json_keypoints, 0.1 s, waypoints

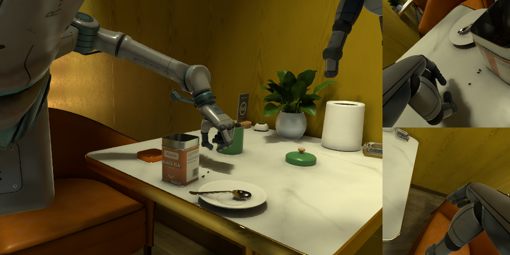R 514 -249 1047, 0 0 -100, 99 -15 0, 93, tips 15 -10 122, 21 103 119, 4 105 123, -13 105 119, -28 102 98. L 564 221 799, -3 2 -100, -35 94 3, 1, tips 18 -33 104, 18 -63 105, 6 -36 86, -9 -32 79, -18 -33 70. Camera 107 -544 1058, 44 88 -21, 90 -44 2
{"right": {"points": [513.5, -249.3, 1167.5, 457.8, -240.8, 1047.4, 569.6, -257.9, 1047.5], "thumb": [14.9, -9.7, 122.0], "index": [21.2, 103.4, 119.1], "middle": [4.0, 104.9, 122.9], "ring": [-12.5, 105.4, 119.5], "little": [-28.3, 101.5, 98.4]}, "left": {"points": [567.6, 217.6, 919.0, 560.1, 230.5, 799.5, 567.6, 210.6, 798.7], "thumb": [17.7, -33.1, 103.9], "index": [18.4, -62.6, 104.6], "middle": [6.1, -36.1, 86.5], "ring": [-9.0, -31.7, 78.5], "little": [-18.3, -32.6, 70.3]}}

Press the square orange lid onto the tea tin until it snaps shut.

{"right": {"points": [513.2, -249.6, 1167.1, 457.4, -241.0, 1047.0, 569.2, -258.1, 1047.2], "thumb": [14.8, -9.7, 122.0]}, "left": {"points": [543.9, 195.6, 873.8, 535.5, 207.6, 754.2, 542.9, 187.4, 753.6], "thumb": [18.0, -32.8, 103.4], "index": [18.3, -62.7, 104.5], "middle": [6.0, -36.0, 86.5], "ring": [-9.1, -31.7, 78.2], "little": [-17.7, -32.8, 70.5]}}
